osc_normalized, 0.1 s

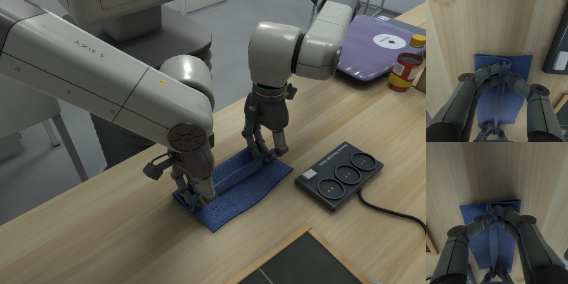R 494 -175 29, 0 0 -100, -100 -3 0, 0, tips 0 -14 145, 12 1 146, -12 2 146. L 495 1 30, 0 0 -100, 100 2 0, 0, tips 0 17 144, 12 0 145, -12 0 145. Camera 808 -378 517, -57 45 -69, 63 77 -2

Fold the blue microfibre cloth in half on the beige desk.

[0.000, -0.001, -0.004, 0.000, 0.000, 0.000, 1.00, 0.000, 0.000, 0.000, 0.000, 0.000, 0.000, 0.000, 0.000, 0.000, 0.000, 0.000, 0.000, 0.000, 0.000, 0.000, 1.00, 0.000, 0.000, 0.000, 0.000, 0.000, 0.000, 0.000, 0.000, 0.000]
